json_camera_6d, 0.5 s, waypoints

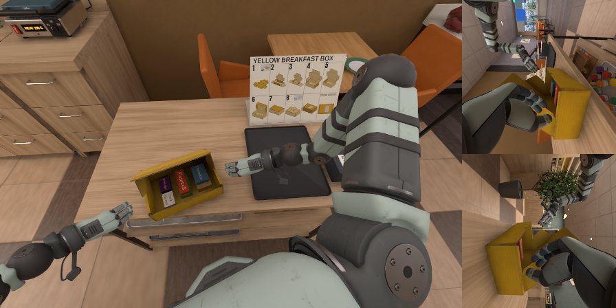R 7 55 648, -57 9 82, -78 24 -57, 13, tips 13 26 104, 17 52 105, 4 52 105, -10 53 102. L -316 175 566, 8 -15 99, -91 39 13, 14, tips 13 -26 105, 18 -53 105, 3 -53 105, -11 -52 102. Base. Head -25 55. Camera 1430, 0 -57 -82
{"right": {"position": [0.007, 0.055, 0.648], "rotation": [0.251, 0.966, 0.064, -0.782, 0.241, -0.575], "gripper": 0.013, "thumb": [0.013, 0.026, 0.104], "index": [0.017, 0.052, 0.105], "middle": [0.004, 0.052, 0.105], "ring": [-0.010, 0.053, 0.102]}, "left": {"position": [-0.316, 0.175, 0.566], "rotation": [0.399, 0.911, 0.102, -0.913, 0.385, 0.134], "gripper": 0.014, "thumb": [0.013, -0.026, 0.105], "index": [0.018, -0.053, 0.105], "middle": [0.003, -0.053, 0.105], "ring": [-0.011, -0.052, 0.102]}, "base": [0.000, 0.000, 0.000], "head": [-0.435, 0.960]}

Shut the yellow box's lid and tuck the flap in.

{"right": {"position": [-0.004, 0.008, 0.685], "rotation": [0.343, 0.915, -0.213, -0.863, 0.218, -0.455], "gripper": 0.044, "thumb": [0.013, 0.010, 0.104], "index": [0.017, 0.069, 0.105], "middle": [0.004, 0.069, 0.105], "ring": [-0.010, 0.070, 0.102]}, "left": {"position": [-0.331, 0.137, 0.521], "rotation": [0.346, 0.920, -0.185, -0.930, 0.362, 0.062], "gripper": 0.044, "thumb": [0.013, -0.010, 0.105], "index": [0.018, -0.069, 0.105], "middle": [0.003, -0.069, 0.105], "ring": [-0.011, -0.069, 0.102]}, "base": [0.000, 0.000, 0.000], "head": [-0.435, 0.960]}
